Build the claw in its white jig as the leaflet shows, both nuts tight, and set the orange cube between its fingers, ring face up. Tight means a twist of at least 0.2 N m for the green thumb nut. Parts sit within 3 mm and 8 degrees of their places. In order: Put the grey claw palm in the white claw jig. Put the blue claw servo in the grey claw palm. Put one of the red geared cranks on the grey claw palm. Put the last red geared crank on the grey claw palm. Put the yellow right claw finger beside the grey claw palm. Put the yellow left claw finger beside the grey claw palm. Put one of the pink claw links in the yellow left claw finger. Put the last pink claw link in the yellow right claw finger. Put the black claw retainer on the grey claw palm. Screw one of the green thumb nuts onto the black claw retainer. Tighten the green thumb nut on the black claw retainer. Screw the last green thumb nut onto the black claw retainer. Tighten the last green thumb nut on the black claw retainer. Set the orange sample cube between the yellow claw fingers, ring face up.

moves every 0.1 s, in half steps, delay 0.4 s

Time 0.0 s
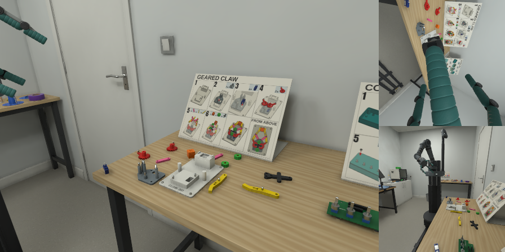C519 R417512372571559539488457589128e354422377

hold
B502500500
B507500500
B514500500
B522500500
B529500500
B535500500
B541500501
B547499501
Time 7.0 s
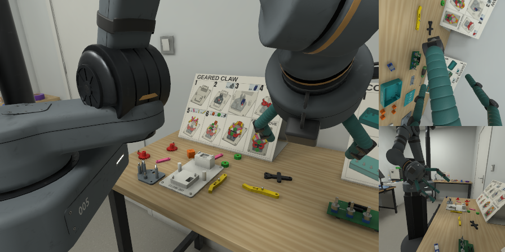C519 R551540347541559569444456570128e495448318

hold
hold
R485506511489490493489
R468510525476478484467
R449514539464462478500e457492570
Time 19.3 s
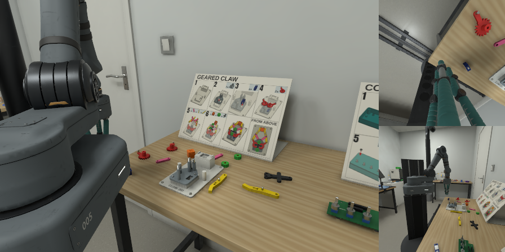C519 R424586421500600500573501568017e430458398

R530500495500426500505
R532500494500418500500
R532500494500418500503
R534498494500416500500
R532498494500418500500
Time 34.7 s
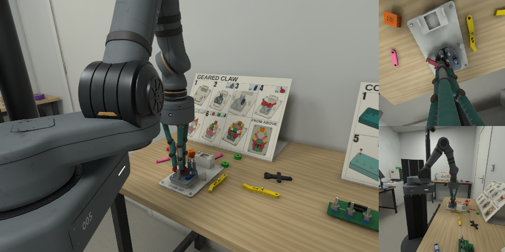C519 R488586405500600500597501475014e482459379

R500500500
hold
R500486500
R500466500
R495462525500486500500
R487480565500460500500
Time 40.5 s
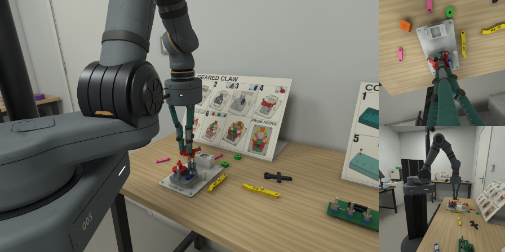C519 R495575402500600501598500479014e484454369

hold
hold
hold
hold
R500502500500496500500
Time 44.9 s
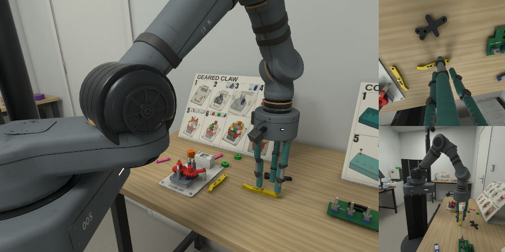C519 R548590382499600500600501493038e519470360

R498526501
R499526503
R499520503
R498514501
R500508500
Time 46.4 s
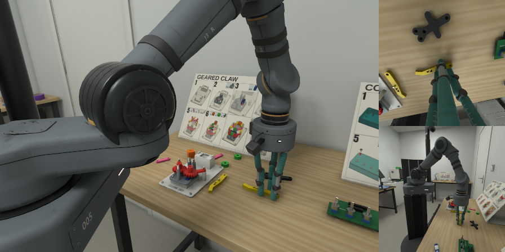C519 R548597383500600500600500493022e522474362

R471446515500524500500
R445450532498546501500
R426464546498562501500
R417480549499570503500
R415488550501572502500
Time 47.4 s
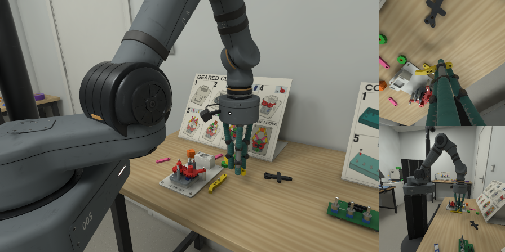C519 R524583397500600500572500430022e502461370

R467504521501532502500
R481510512500518500500
R491508505
hold
R500500500503500501500
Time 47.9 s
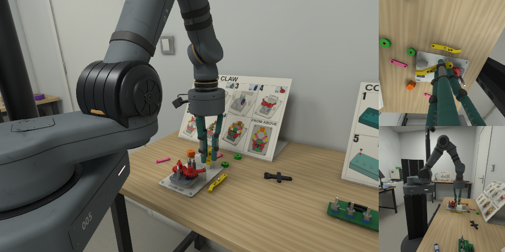C519 R507581407500600499529499404022e491459378

hold
hold
hold
R500502500
R500504500500502500500
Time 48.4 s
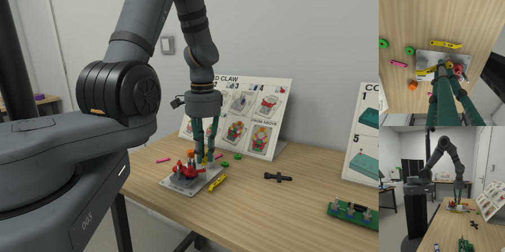C519 R506583407500600500526500403022e491459378

R500504500
R500504500
R500506500
R500510500
R500510500
R500508500
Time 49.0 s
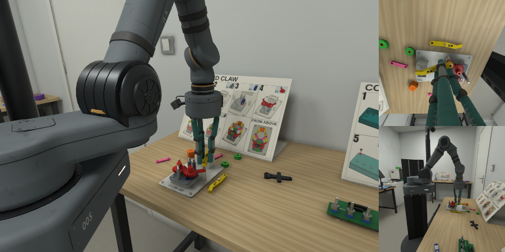C519 R506583407500600500525500403022e491460379

R500508500
R500510500
R500506500499502498500
hold
R500500500500500500500
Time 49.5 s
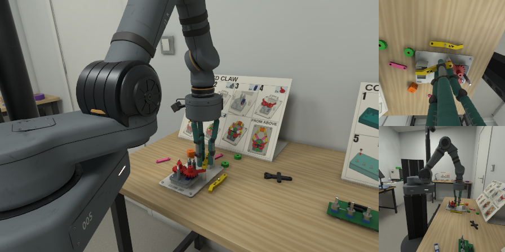C519 R506585407500600500525500403022e492461381

hold
hold
hold
hold
hold
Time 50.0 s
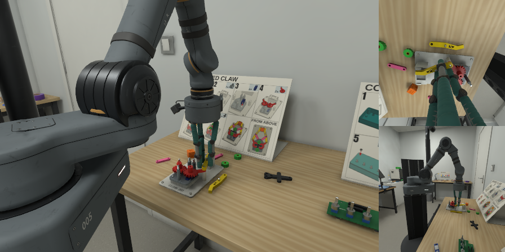C519 R506586407500600500524499403022e492461381

R500502500500500500510
hold
hold
hold
R500490500
R500472500
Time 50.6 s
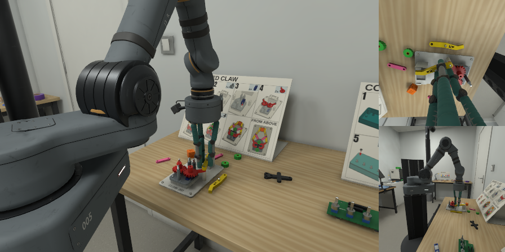C519 R506587407500600500524500403027e492461381

R511454496500508500500
R532444488500524500500
R549464482500536500497
R557510480500542500500
R547548483498536501500
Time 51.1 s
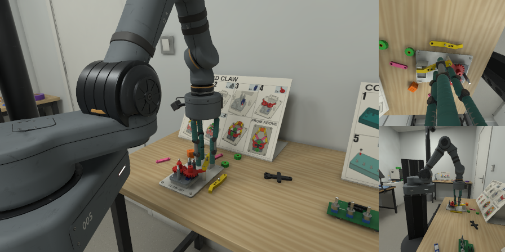C519 R507581407500600500522500402032e490459377

R525560492
R506552498500504500500
R498538501
R500522500
hold
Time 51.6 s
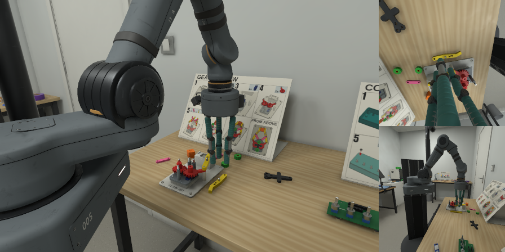C519 R518585403499600499493499400029e499462377

hold
hold
hold
R500510500
R500520500
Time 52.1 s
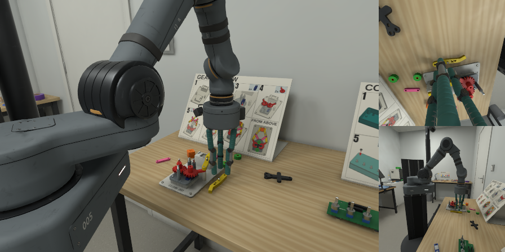C519 R518590403500600499493499400029e501465380

R498526501
R498526501
R500520500
R500512500502502499500
R500508500
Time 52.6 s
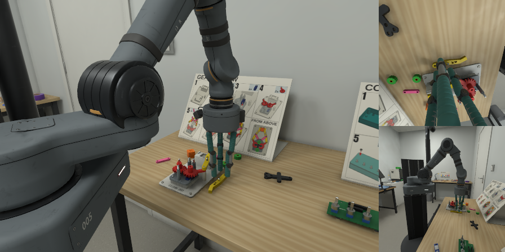C519 R518593403500600499493499400029e502467381

R499506498500500500481
hold
hold
hold
hold
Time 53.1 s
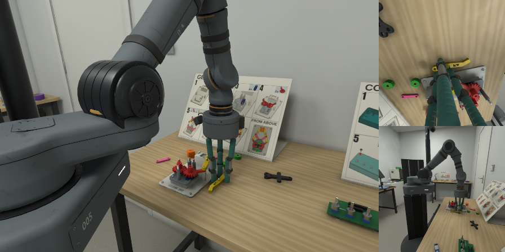C519 R518597403500600500493500400029e504469383

hold
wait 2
R500476500
R498448501500498500500
R494424502500486500500
R489414506500468500500
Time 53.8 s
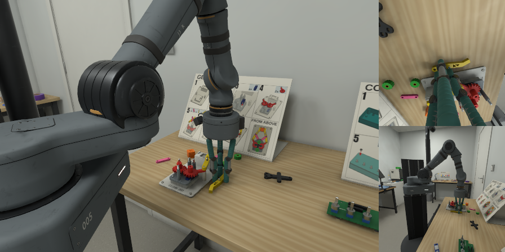C519 R518597403500600500493500400022e504469383

R482434510498446501500
R474462512498428501500
R473484515498420501500
R473490515498420501500
R473494515499420503500
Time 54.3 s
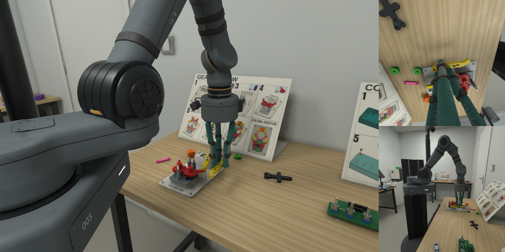C519 R517580404501600501510501400022e495459374

R473496515501418502500
R473498515500420500500
R473498515500420500500
R473500515500420500500
R473502515501418502500
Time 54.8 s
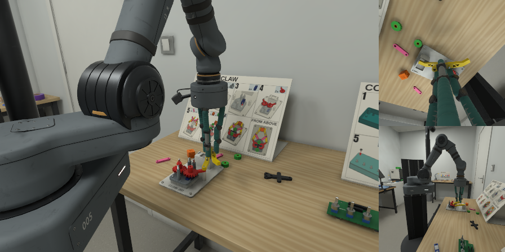C519 R509576408500600499575500433022e491458374

R473502515501420502500
R473502515500420500500
R473504515500420500500
R473504515500420500500
R473506515500418500500
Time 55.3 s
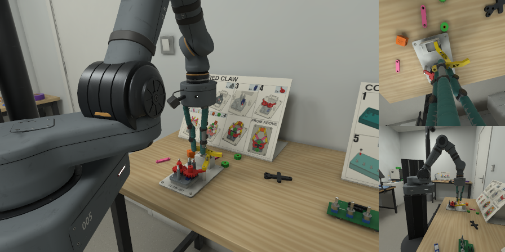C519 R502576412500600500600500503022e488458375

R475508514500420500500
R479512513501432502500
R482514510501448502500
R489520506500470500500
R494522502500488500500
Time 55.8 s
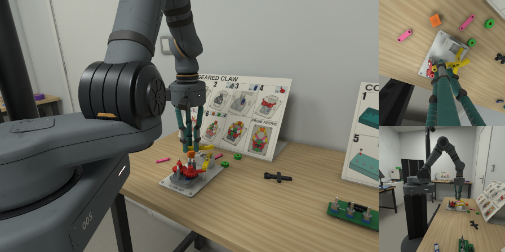C519 R495578415500600500571500571022e484459378

R498514501
hold
R502500499502500499500
R500500500
hold
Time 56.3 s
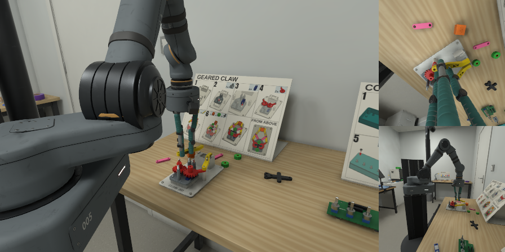C519 R492582417500600499544501590022e484462381

hold
R502502499498498501500
R502504499
R500506500
R500506500
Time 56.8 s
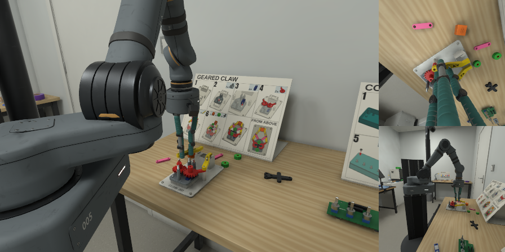C519 R492582417500600500544500590022e484462381

R500506500
R500508500
R500510500
R500510500
R500508500
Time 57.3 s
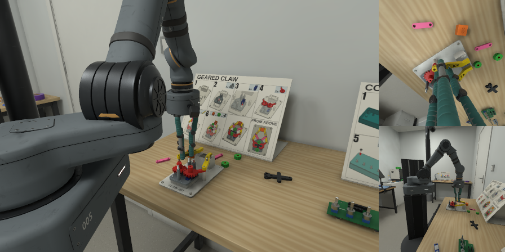C519 R492584417499600499543501590022e484463382

R500508500
R500506500500496500500
R500502500500494500500
hold
hold
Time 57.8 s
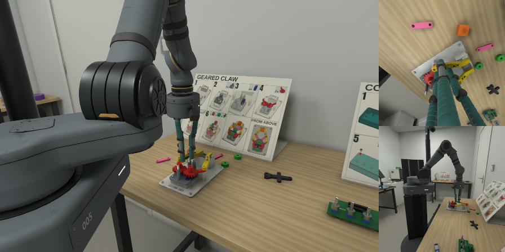C519 R492586417499600499543501590022e485464384

R500500500500500500510
R500500500500500500509
hold
hold
R500496500
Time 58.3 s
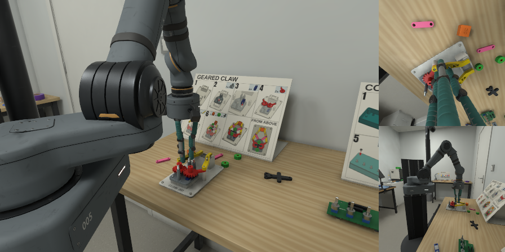C519 R492587417499600499541501591022e485464384

R500474500
R495454504500506500503
R477454520500536500500
R458470539500566500505
R447492550499582498500
